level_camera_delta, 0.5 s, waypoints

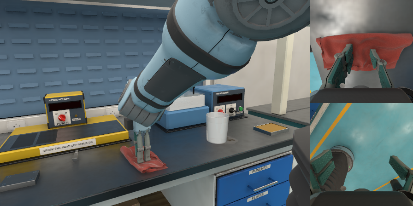R 833 159 411, 0 100 0, 93 0 -37, 120. L -62 318 641, 0 100 0, -46 0 89, 40. Camera 339, -1 21 98, 100 4 0

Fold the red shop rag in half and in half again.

R499500500 L503501502500500500476
